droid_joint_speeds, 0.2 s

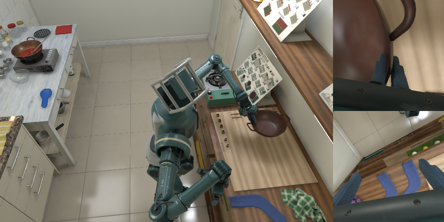R joints 44 94 -14 130 -67 111 -138, 272 -366 296, 0 0 -100, 0 100 0, 110. L joints 104 58 -118 112 -114 45 -44, 530 224 139, 53 -20 -82, -77 29 -57, 11. Torso joints 431. Base. Camera 139 -852 1390, -12 65 -75, 99 16 -1

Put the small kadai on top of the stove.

[0.00, 0.01, -0.01, -0.01, 0.00, -0.01, -0.01, 0.00, 0.17, 0.80, 0.00, 0.54, -0.11, 0.35, 0.08, 0.94, 0.000, 0.000, 0.000, 0.00]
